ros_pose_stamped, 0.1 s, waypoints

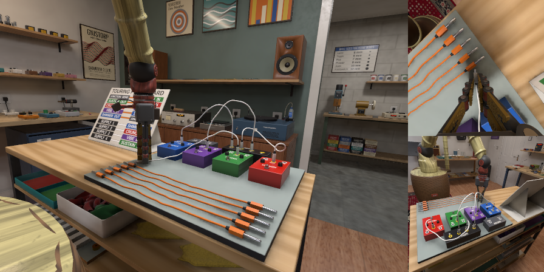R 549 320 39, 0 0 -100, 56 83 0, 9. Camera 120 -207 253, 81 55 -20, 57 -82 4
pose: {position: {x: 0.5492, y: 0.3202, z: 0.0387}, orientation: {x: -0.290, y: -0.957, z: 0.001, w: 0.000}}
gripper: {position: 0.0093}

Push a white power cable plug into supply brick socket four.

pose: {position: {x: 0.5553, y: 0.3115, z: 0.0893}, orientation: {x: -0.299, y: -0.954, z: 0.000, w: -0.001}}
gripper: {position: 0.0000}
